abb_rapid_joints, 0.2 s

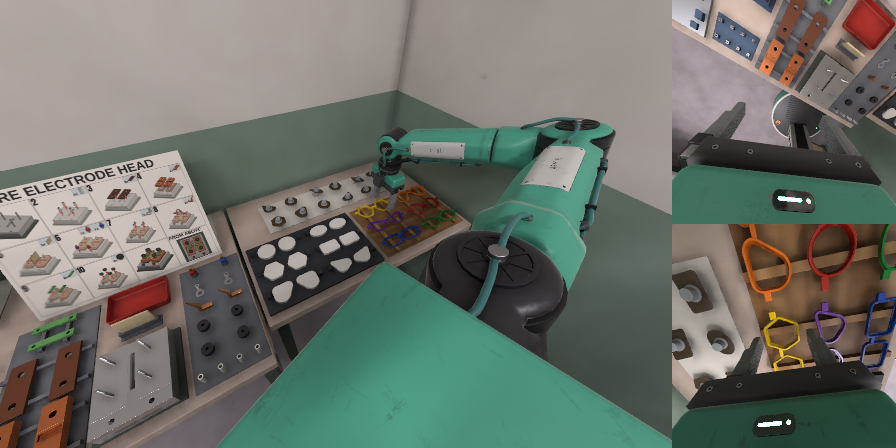R joints 79 96 -95 98 -91 74 -68, 404 -661 37, 0 0 -100, -94 34 0, 65. L joints 86 51 -59 118 101 -115 68, 478 248 291, 0 0 -100, 0 -100 0, 110. Torso joints 614. Base. Head -49 45. Camera 106 -63 582, 46 -53 -71, -76 -65 0
T_ROB_R: MoveAbsJ [79.0,96.1,-95.5,97.7,-91.3,73.6,-68.3], vmax, fine, tool0;
T_ROB_R: g_MoveTo 65.2;
T_ROB_L: MoveAbsJ [85.5,51.3,-59.3,117.9,100.9,-115.2,68.3], vmax, fine, tool0;
T_ROB_L: g_MoveTo 110.0;
Set_torso [613.5];
Set_base [0.0,0.0,0.0];
Set_head [-49.4,45.4];

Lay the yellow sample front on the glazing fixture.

T_ROB_R: MoveAbsJ [77.9,95.5,-96.3,96.9,-91.4,71.6,-68.0], vmax, fine, tool0;
T_ROB_L: MoveAbsJ [85.5,51.3,-59.3,118.0,100.9,-115.2,68.4], vmax, fine, tool0;
Set_base [0.1,-0.1,0.0];
